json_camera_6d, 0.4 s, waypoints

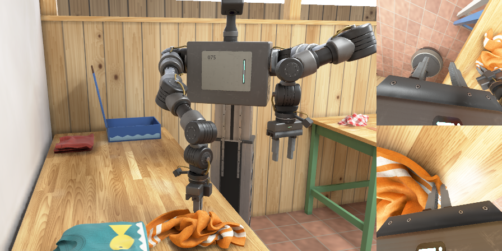R 33 301 1184, 0 97 24, 36 -22 91, 8. L 316 103 1167, -1 97 24, -92 9 -38, 50. Base. Camera 590, 0 -97 -24
{"right": {"position": [0.033, 0.301, 1.184], "rotation": [-0.932, -0.087, 0.351, 0.362, -0.223, 0.905], "gripper": 0.008}, "left": {"position": [0.316, 0.103, 1.167], "rotation": [0.391, 0.222, -0.893, -0.920, 0.089, -0.381], "gripper": 0.050}, "base": [0.000, 0.000, 0.000]}

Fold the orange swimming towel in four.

{"right": {"position": [0.032, 0.295, 1.187], "rotation": [-0.950, -0.075, 0.303, 0.312, -0.227, 0.922], "gripper": 0.008}, "left": {"position": [0.316, 0.103, 1.167], "rotation": [0.391, 0.223, -0.893, -0.920, 0.089, -0.381], "gripper": 0.050}, "base": [0.000, 0.000, 0.000]}
